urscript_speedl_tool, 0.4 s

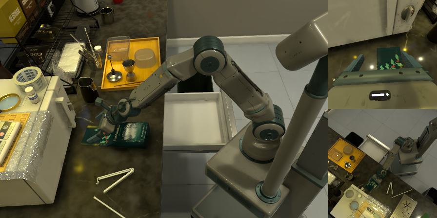R -342 883 712, -76 64 9, 11 0 99, 110. Camera 1830, -5 74 67, 100 6 0

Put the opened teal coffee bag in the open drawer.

speedl(in_tool([-0.059, 0.047, 0.081, 0.00, 0.00, 0.00]), a=5)
rq_move(0)
